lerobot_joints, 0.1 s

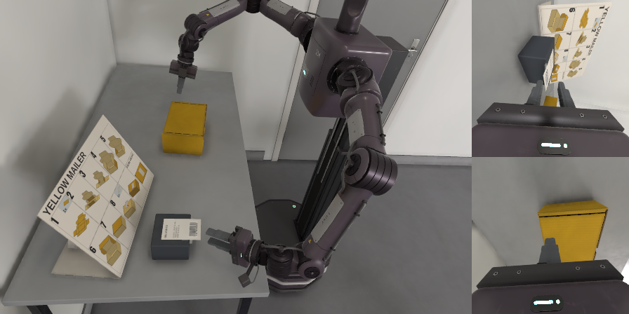R joints 109 40 -125 82 -55 17 50, 608 -240 180, 18 15 -97, -98 10 -17, 0. L joints 57 76 -130 70 65 27 6, 480 468 99, 84 -51 -21, 17 -11 98, 30. Torso joints 775. Base. Camera 538 991 855, -14 -75 -64, -99 9 11
{"right_j1.pos": 109.1, "right_j2.pos": 39.7, "right_j3.pos": -125.2, "right_j4.pos": 81.5, "right_j5.pos": -55.1, "right_j6.pos": 16.9, "right_j7.pos": 50.0, "right_grip.pos": 0, "left_j1.pos": 56.6, "left_j2.pos": 76.1, "left_j3.pos": -130.2, "left_j4.pos": 70.1, "left_j5.pos": 65.1, "left_j6.pos": 26.8, "left_j7.pos": 6.4, "left_grip.pos": 28, "t1.pos": 774.8, "forward.pos": 0.0, "left.pos": 0.0, "turn_left.pos": 0.0}

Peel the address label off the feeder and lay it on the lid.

{"right_j1.pos": 109.1, "right_j2.pos": 39.9, "right_j3.pos": -125.2, "right_j4.pos": 81.7, "right_j5.pos": -55.1, "right_j6.pos": 16.8, "right_j7.pos": 50.0, "right_grip.pos": 0, "left_j1.pos": 40.8, "left_j2.pos": 64.3, "left_j3.pos": -122.5, "left_j4.pos": 51.7, "left_j5.pos": 81.8, "left_j6.pos": 21.5, "left_j7.pos": 17.7, "left_grip.pos": 28, "t1.pos": 775.0, "forward.pos": -0.1, "left.pos": -0.2, "turn_left.pos": 0.0}
